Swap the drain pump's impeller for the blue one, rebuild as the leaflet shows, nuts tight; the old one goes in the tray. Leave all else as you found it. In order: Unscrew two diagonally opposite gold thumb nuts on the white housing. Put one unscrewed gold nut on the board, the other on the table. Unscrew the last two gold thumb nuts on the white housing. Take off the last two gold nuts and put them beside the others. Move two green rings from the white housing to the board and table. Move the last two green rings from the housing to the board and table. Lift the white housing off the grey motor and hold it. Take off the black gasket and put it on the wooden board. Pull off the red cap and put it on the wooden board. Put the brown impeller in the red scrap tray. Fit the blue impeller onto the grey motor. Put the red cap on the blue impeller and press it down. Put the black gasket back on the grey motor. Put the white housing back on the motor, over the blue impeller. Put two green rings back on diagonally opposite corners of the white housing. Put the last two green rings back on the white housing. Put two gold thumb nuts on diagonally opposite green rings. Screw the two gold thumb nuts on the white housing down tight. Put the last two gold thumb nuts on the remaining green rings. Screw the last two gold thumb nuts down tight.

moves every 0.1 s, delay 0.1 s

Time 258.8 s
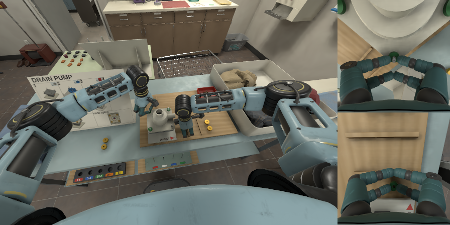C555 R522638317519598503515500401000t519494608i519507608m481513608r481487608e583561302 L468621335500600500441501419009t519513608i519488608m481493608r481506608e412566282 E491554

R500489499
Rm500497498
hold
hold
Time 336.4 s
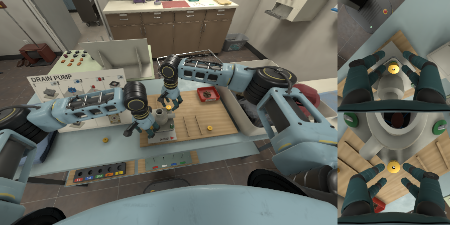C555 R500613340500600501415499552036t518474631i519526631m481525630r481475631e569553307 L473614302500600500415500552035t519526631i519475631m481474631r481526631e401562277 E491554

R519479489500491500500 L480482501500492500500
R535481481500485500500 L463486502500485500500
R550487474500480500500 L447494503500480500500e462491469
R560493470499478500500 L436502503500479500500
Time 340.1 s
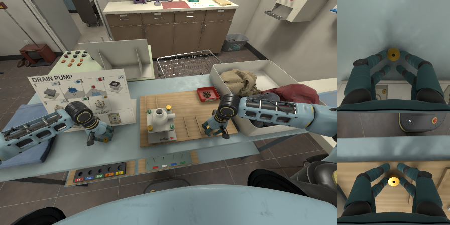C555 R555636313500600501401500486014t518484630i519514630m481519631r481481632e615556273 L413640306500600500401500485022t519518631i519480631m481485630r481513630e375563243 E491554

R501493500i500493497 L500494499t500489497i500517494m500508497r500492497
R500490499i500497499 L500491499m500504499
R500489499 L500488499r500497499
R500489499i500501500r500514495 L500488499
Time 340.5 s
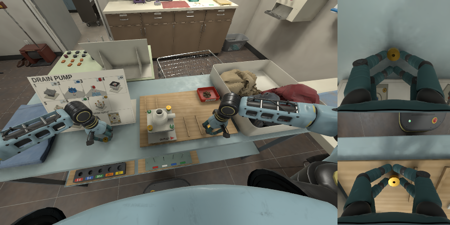C555 R556635313499600501401500485000t518489628i519505626m481519631r481482630e616556272 L413638306500600500401500485020t519518631i519481631m481493627r481506627e375563243 E491554

R500492499i500501500 L500491499
hold
hold
hold
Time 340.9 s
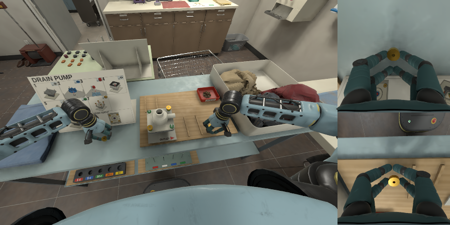C555 R555632313499600501401500485000t518489628i519506626m481519631r481482630e616555272 L413635306500600500401500485020t519518631i519481631m481493627r481506627e375562243 E491554

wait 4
R500491499500498500500 L501491499500498499500
R499483499500495500500 L502482500500495499500
R496474498500491500500 L506473501500491500500
R491471498500486500500 L510469503500486500500e500491506
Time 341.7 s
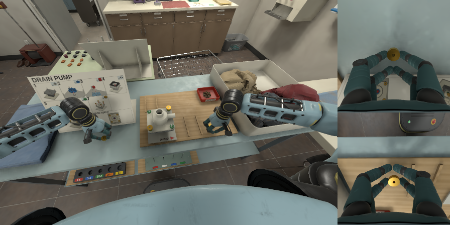C555 R555629313500600501401500483001t518489628i519506626m481519631r481482630e616555271 L413633306501600500401501483020t519518631i519481631m481493627r481506627e374561242 E491554

R485471498500482500500 L516468506500482500500
R481473499500479500500 L521469509500479500500
R478475499500477500500e491494517 L525472512500478500500
R475477499500477500500e489493520 L526475513500477500500
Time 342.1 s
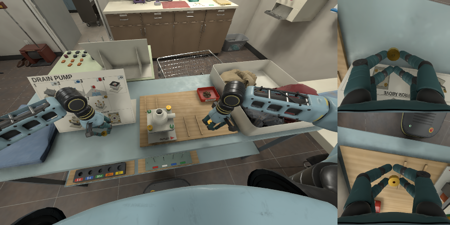C555 R551620313499600501406500465001t518489628i519506626m481519631r481482630e615553273 L418622308501600500407501464020t519518631i519481631m481493627r481506627e375559246 E491554

R474480499500477500500 L527479513500477500500
R474483499500477500500 L528482512500477500500
R474485499500477500500 L529483512500477500500
R474486499500477500500 L530484512500477500500
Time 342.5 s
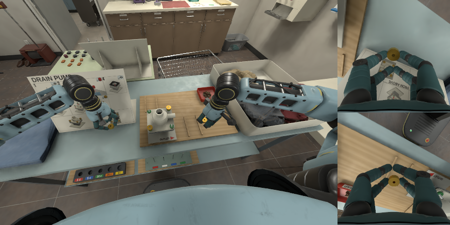C555 R542612313500600500420500440001t518489628i519506626m481519631r481482630e611551280 L427614313500600500420500440020t519518631i519481631m481493627r481506627e379559254 E491554

R474487498500477500500 L530486512500477499500
R473488497500476500500 L530488512500477499500
R473490498500476500500 L530489512501477500500
R473491498500477501500 L529490512501477500500
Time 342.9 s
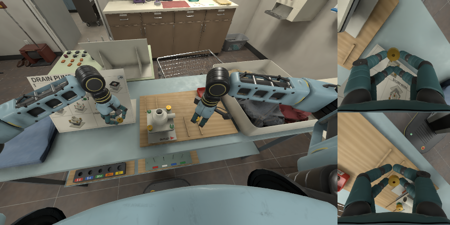C555 R533608313500600500439500420001t518489628i519506626m481519631r481482630e605550287 L438609317500600500439500420020t519518631i519481631m481493627r481506627e384559263 E491554

R474492499500477501500 L529490512501477500500
R474493498500477501500 L529491512500477500500e521496522
R473494498500477500500 L530491512500477500500
R473494497500477500500 L530493512500477500500
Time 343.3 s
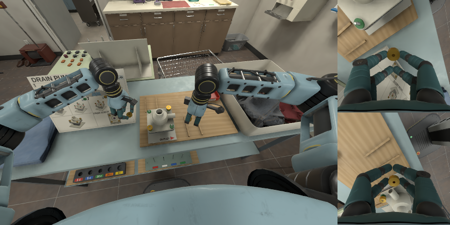C555 R524605313500600500464500407001t518489628i519506626m481519631r481482630e598550294 L448606322500600500464500407020t519518631i519481631m481493627r481506627e392559271 E491554

R474495497500477500500e477495516 L529495511501477499500
R475497497500477500500 L528497510501477499500
R476499498500477501500 L526499510501477500500
R477500498500477501500 L525501509501477500500
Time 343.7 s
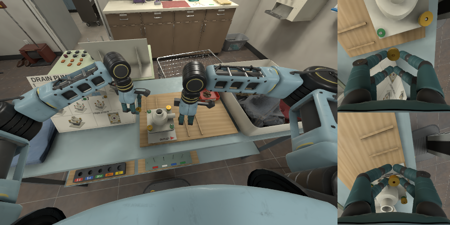C555 R515603312500600499491499400001t518489628i519506626m481519631r481482630e590548299 L458604326500600500491500400020t519518631i519481631m481493627r481506627e400558277 E491554

R480503499500479501500 L521503508501479500500
R484505499501481500500 L517505506500481500500
R489508499501486500500 L511507503500485500500
R494510498501490500500 L506509501501490500500
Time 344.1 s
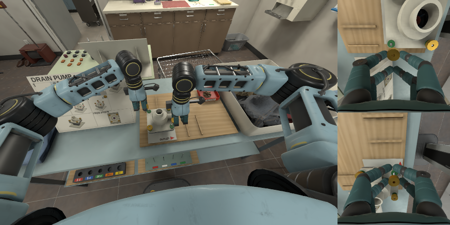C555 R508604312500600499517499401001t518489628i519506626m481519631r481482630e583549303 L466605329500600500517500401020t519518631i519481631m481493627r481506627e407559282 E491554

R498511498 L502510500501495499500
R499510498 L501510499
R500507499
R500503499
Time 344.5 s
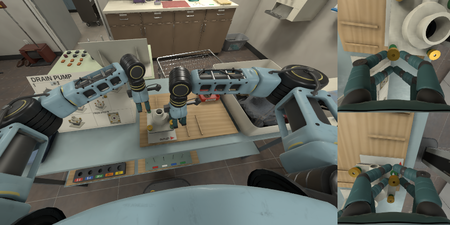C555 R506608312500600500526500403001t518489628i519506626m481519631r481482630e582551303 L468609330500600500526500403020t519518631i519481631m481493627r481506627e408561282 E491554

hold
hold
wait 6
L500500499
R499500499 L499501500
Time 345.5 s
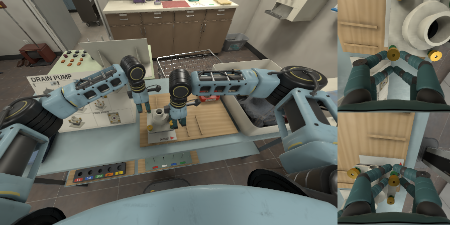C555 R506609312500600500525500403001t518489628i519506626m481519631r481482630e582551303 L468609330500600500526500403020t519518631i519481631m481493627r481506627e408561282 E491554

R499501499499499500500 L499502500500500501500
R499502499 L499502500
R500503499 L500503499
R500504499 L500504499
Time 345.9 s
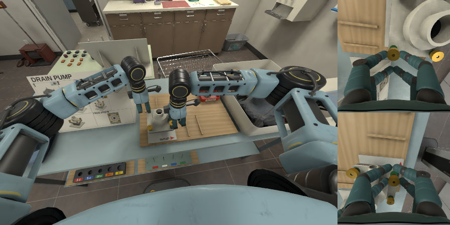C555 R506610312500600499526499403001t518489628i519506626m481519631r481482630e582551303 L467610330499600500526500403020t519518631i519481631m481493627r481506627e408561282 E491554

R500505499 L500505499
hold
hold
Rt500503499i500496499m500484494r500516494 Lt500489496i500517494m500504498r500496498
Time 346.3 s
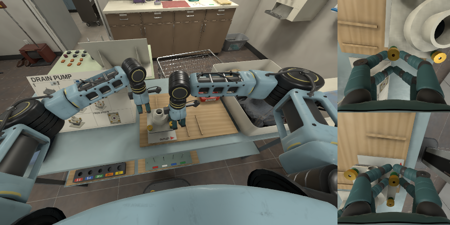C555 R506611312500600499526499404001t518489628i519506626m481518630r481483630e581552303 L467612331499600500526500403018t519516631i519482631m481493627r481505627e409562282 E491554

hold
hold
Ri500498500m500483494r500517494
Rt500502500i500498500m500484494r500517494
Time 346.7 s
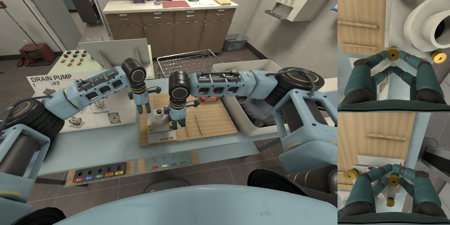C555 R506611312500600499526499404000t518491627i519504626m481517630r481483630e581552303 L467612331499600500526500403017t519516630i519482631m481494627r481505626e409562282 E491554

Rr500517494
Rm500483494
Ri500497499
hold
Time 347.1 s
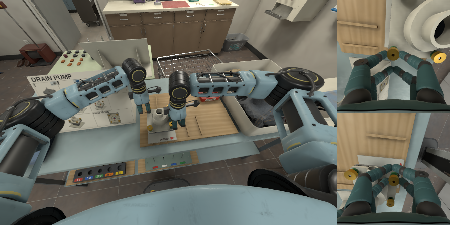C555 R506611312500600499526499404000t518491628i519504627m481518631r481482631e581552303 L467612331499600500526500403019t519516631i519481632m481493627r481505627e409562282 E491554

hold
hold
R500501498 L500502498
R500503498 L500504499500504500500i500520492
R500504498 L499504502500525500500
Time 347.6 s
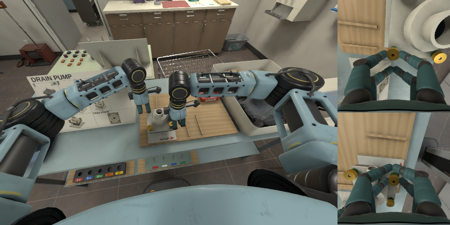C555 R506611312500600499526499404000t518491628i519504627m481518631r481482631e581552303 L467612330499600500526500403020t519517631i519480632m481493627r481505627e409562282 E491554

R500504498500504500500 L499502507500548500500e504493503
R500502495500525500500 L500500510500566500500e506492504
R500500491500549500500 L502500511500573500500e508491505
R499500488500566500500 L505500510500575500500e511495506
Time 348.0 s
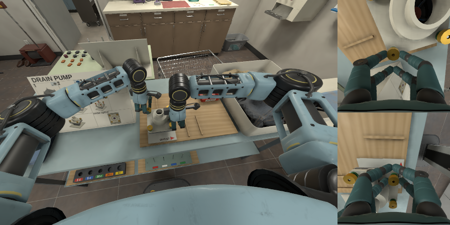C555 R506613311500600499511499401000t518491628i519504627m481518631r481481632e581553303 L467614333500600500470500404020t519517631i519481631m481493627r481505627e409561283 E491554

R497501488500573500500 L507500508500575500500e511494506
R494501489500574500500 L509500506500575500500e512496506
R492501490500575500500 L510500503500571500500e509495504
R491500492500575500500 L507501501501550500500
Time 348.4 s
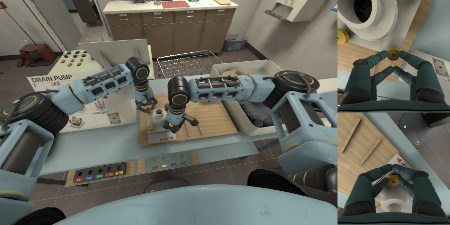C555 R505613307499600500432499426000t518491628i519504627m481518631r481481632e581554303 L469614336500600500407500463020t519517631i519481631m481493627r481505627e413559285 E491554

R490500494499571500500 L504500500501526500500
R493500496499550500500
R496500498499527500500
R499500498
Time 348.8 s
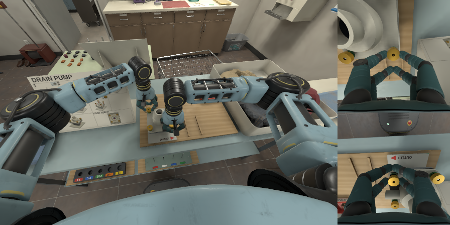C555 R502613306500600500400500492000t518491628i519504627m481518631r481482631e578557304 L471613337500600500400500496020t519517631i519481631m481493627r481505627e414558285 E491554

hold
hold
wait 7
L500500499500501500500t500490497i500516494m500504499r500496499
R500500498501499500500t500499500i500502500m500487495r500514495 Lt500496499i500506498m500501499r500499499
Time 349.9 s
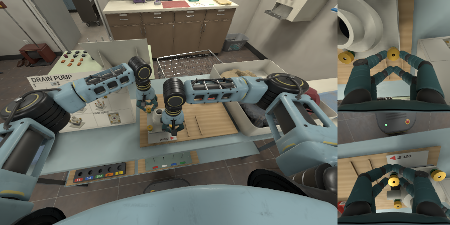C555 R502613305499600500400499496000t518491628i519504627m481518631r481482631e578557304 L471613337500600500400500495020t519517631i519481631m481493627r481505627e414558285 E491554

Rt500491502i500512503m500497498r500503498 Lt500501500i500499500m500499500r500501500
R501500499500495500500t500485503i500519505m500505500r500495500e502497500 L500500499500496500500t500503500i500497500m500497500r500503500
R504500500500475500500t500486503i500518504m500506500r500493500e505496499 L497500498500475500500t500505500i500496500m500495500r500505500
R508500502500451500500m500506500r500493500e507494498 L493500497500451500500t500508500i500494499m500489502r500513502
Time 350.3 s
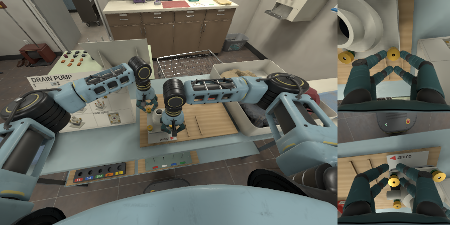C555 R502613305499600500400499493020t518480630i519516630m481521631r481479631e578557304 L471614337500600500400500493025t519520631i519478632m481491627r481507627e414558285 E491554

R510500504500434500500r500496500e510495497 L491499495500434500500t500506500i500497500m500488503r500514503
R509499506500427500500m500501500r500499500e507493498 L490499493500427500500t500502500m500489503r500512503
R507499508500425500500 L492499491500426500500m500492502r500508502
R506499510501425500500i500501500 L494500489500425500500
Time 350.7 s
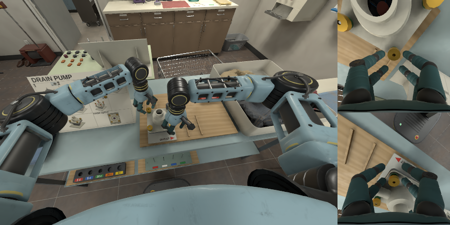C555 R505613307499600499432499426033t518475632i519524631m481525631r481475631e581554303 L468613335500600500432500426035t519526631i519474631m481479630r481521630e412559284 E491554

R504499510501425500500 L496499488500425500500r500503501e493506495
R502499510501429500500 L498499487500429500500e494504496
R500499506501450499500 L500499490500450500500
R499500503501474500500 L500499494500474500500
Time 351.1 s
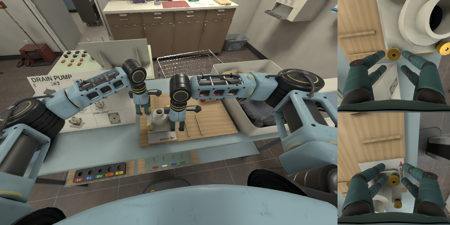C555 R506613311499600499513499401034t518475632i519525631m481525631r481475631e582553303 L467613331500600500512500401034t519525631i519475632m481476631r481524631e409562282 E491554

hold
R500499499500498500500
L500500499
L500500499500500500500
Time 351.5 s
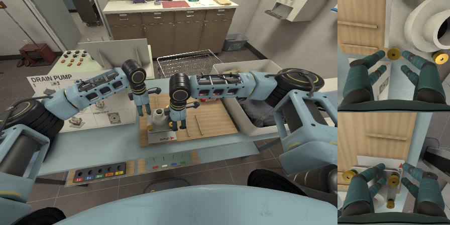C555 R506613312500600499526500404034t518475632i519525631m481525631r481475631e582553303 L467613331500600500526500403034t519525631i519475632m481476631r481525631e408562282 E491554

Rt500507500i500494500m500494500r500507500 Lt500494500i500507499m500505500r500494500
Rt500513500i500488500m500488500r500513500 Lt500488500i500513499m500511500r500488500
Rt500513500i500488500m500488500r500513500 Lt500488500i500513500r500488500
Rt501502499i500496499m500497499r500504499 Lt500499500i500503500m500502500r500498500
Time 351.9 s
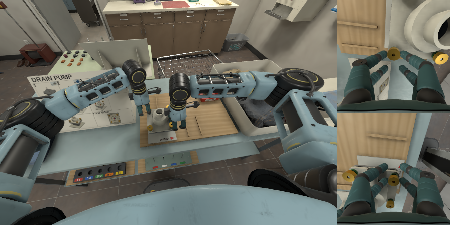C555 R506613312500600499526500404018t518484632i519518631m481519632r481480632e582553303 L467613331500600500526500403023t519519632i519480631m481482631r481518631e408562282 E491554

Rt501506495i500488494m500485493r500516492 Lt500491495i500515493m500510495r500489494
Rt500513491i500477486m500472485r500530484 Lt500481490i500530484m500523487r500477486
R500500498500505500500t500520489i500470481m500464478r500538477 L500500500500504500500t500475487i500537477m500531481r500469480
R501499494500525500500t500514493i500479486r500536478 L499499503500524500500m500522486r500478486
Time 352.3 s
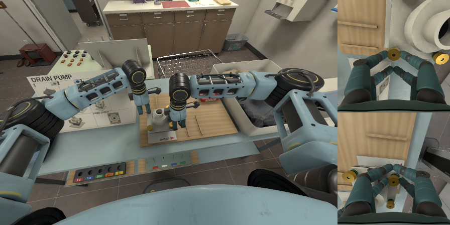C555 R506613312500600499526499403000t519493626i519504625m481518631r481482631e582553303 L467613331500600500525500403020t519518630i519482631m481494626r481505625e408562282 E491554

R501499491500549500500t500512493i500482488r500536478 L499499507500548500500t500474487i500537477m500522486r500478486
R499499488500566500500e499503500 L501498510500566500500i500537478
R496499488500573500500e497503501 L504498511500573500500
R494499489500575500500t500511494e494503502 L506498510500574499500
